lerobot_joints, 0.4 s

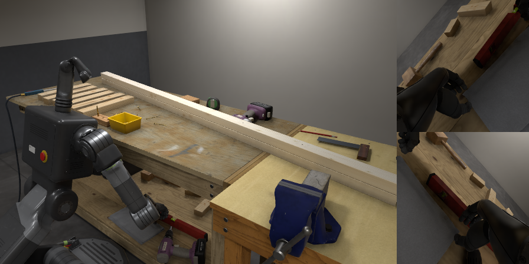R joints 27 32 -62 87 -11 -38 61, 435 -138 362, 5 0 -100, 96 27 5, 30, tips 15 24 124, 21 69 125, 4 69 125, -12 70 121, -28 72 110. L joints 30 29 -54 82 16 -43 32, 452 136 364, -14 0 -99, -94 33 13, 30, tips 15 -25 125, 21 -69 126, 4 -69 125, -13 -70 122, -28 -72 110. Torso joints 114. Camera -490 -1189 1483, 71 58 -40, 63 -78 -1
{"right_j1.pos": 27.4, "right_j2.pos": 32.5, "right_j3.pos": -61.6, "right_j4.pos": 87.0, "right_j5.pos": -10.9, "right_j6.pos": -38.3, "right_j7.pos": 60.7, "right_grip.pos": 31, "right_thumb_x.pos": 15.2, "right_thumb_y.pos": 24.3, "right_thumb_z.pos": 124.3, "right_index_x.pos": 21.1, "right_index_y.pos": 69.1, "right_index_z.pos": 125.3, "right_middle_x.pos": 3.9, "right_middle_y.pos": 69.5, "right_middle_z.pos": 125.3, "right_ring_x.pos": -12.4, "right_ring_y.pos": 70.0, "right_ring_z.pos": 121.4, "right_little_x.pos": -27.8, "right_little_y.pos": 71.6, "right_little_z.pos": 109.5, "left_j1.pos": 30.3, "left_j2.pos": 28.6, "left_j3.pos": -53.6, "left_j4.pos": 82.5, "left_j5.pos": 16.0, "left_j6.pos": -42.8, "left_j7.pos": 32.4, "left_grip.pos": 31, "left_thumb_x.pos": 14.9, "left_thumb_y.pos": -24.6, "left_thumb_z.pos": 124.7, "left_index_x.pos": 21.2, "left_index_y.pos": -69.4, "left_index_z.pos": 125.5, "left_middle_x.pos": 3.8, "left_middle_y.pos": -69.4, "left_middle_z.pos": 125.1, "left_ring_x.pos": -12.6, "left_ring_y.pos": -69.7, "left_ring_z.pos": 121.9, "left_little_x.pos": -27.8, "left_little_y.pos": -72.0, "left_little_z.pos": 109.7, "t1.pos": 113.9}

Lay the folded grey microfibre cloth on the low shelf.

{"right_j1.pos": 32.1, "right_j2.pos": 47.4, "right_j3.pos": -71.0, "right_j4.pos": 104.0, "right_j5.pos": 1.9, "right_j6.pos": -37.3, "right_j7.pos": 50.4, "right_grip.pos": 44, "right_thumb_x.pos": 15.1, "right_thumb_y.pos": 17.3, "right_thumb_z.pos": 124.3, "right_index_x.pos": 21.1, "right_index_y.pos": 76.1, "right_index_z.pos": 125.2, "right_middle_x.pos": 3.9, "right_middle_y.pos": 76.5, "right_middle_z.pos": 125.3, "right_ring_x.pos": -12.4, "right_ring_y.pos": 77.0, "right_ring_z.pos": 121.4, "right_little_x.pos": -27.8, "right_little_y.pos": 78.6, "right_little_z.pos": 109.6, "left_j1.pos": 20.5, "left_j2.pos": 42.6, "left_j3.pos": -53.8, "left_j4.pos": 103.6, "left_j5.pos": 9.8, "left_j6.pos": -38.3, "left_j7.pos": 31.9, "left_grip.pos": 42, "left_thumb_x.pos": 14.9, "left_thumb_y.pos": -18.2, "left_thumb_z.pos": 124.7, "left_index_x.pos": 21.3, "left_index_y.pos": -75.8, "left_index_z.pos": 125.5, "left_middle_x.pos": 3.8, "left_middle_y.pos": -75.8, "left_middle_z.pos": 125.1, "left_ring_x.pos": -12.6, "left_ring_y.pos": -76.3, "left_ring_z.pos": 121.9, "left_little_x.pos": -27.8, "left_little_y.pos": -78.4, "left_little_z.pos": 108.7, "t1.pos": 113.5}
